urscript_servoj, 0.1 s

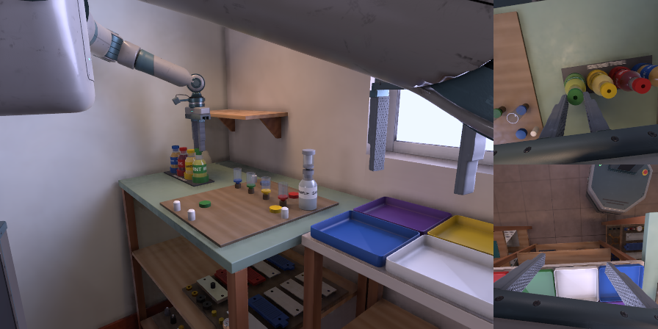R joints 54 51 -46 114 -106 111 -128, 541 -324 252, 0 0 -100, 0 100 0, 128. L joints 95 78 -119 91 90 -66 25, 498 622 151, 0 0 -100, -21 98 0, 33. Torso joints 838. Base. Camera 133 -619 374, 41 88 -23, 90 -43 -3
servoj([0.9368, 0.8838, -0.8086, 1.9931, -1.8430, 1.9369, -2.2344]) # right
rq_move(0) # right
servoj([1.6581, 1.3663, -2.0730, 1.5854, 1.5789, -1.1503, 0.4278]) # left
rq_move(190) # left
set_torso([0.838])
set_base([0.000, 0.000, 0.0000])

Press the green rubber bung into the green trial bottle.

servoj([1.6508, 1.3626, -2.0746, 1.5804, 1.5797, -1.1416, 0.4266]) # left
rq_move(200) # left
set_base([0.000, 0.000, -0.0003])
